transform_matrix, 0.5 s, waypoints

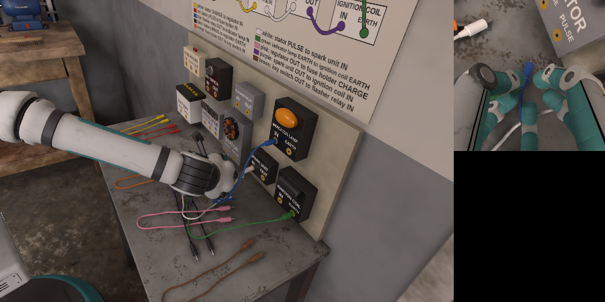R 634 -317 44, 69 32 -65, 23 -95 -22, 26, tips 0 -21 147, 19 -6 147, 15 16 147, -12 17 147, -20 -6 147. Base. Camera 217 -711 553, 59 55 -59, 71 -70 5
matrix: 0.687 0.230 0.689 0.634 -0.002 -0.948 0.319 -0.317 0.726 -0.221 -0.651 0.044; gripper: 0.026; thumb: 0.000 -0.021 0.147; index: 0.019 -0.006 0.147; middle: 0.015 0.016 0.147; ring: -0.012 0.017 0.147; little: -0.020 -0.006 0.147
base: 0.000 0.000 0.000

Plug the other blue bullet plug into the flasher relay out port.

matrix: 0.691 0.230 0.685 0.634 -0.005 -0.947 0.322 -0.317 0.723 -0.226 -0.653 0.044; gripper: 0.025; thumb: 0.000 -0.020 0.147; index: 0.019 -0.006 0.146; middle: 0.008 0.019 0.147; ring: -0.012 0.017 0.146; little: -0.020 -0.006 0.146
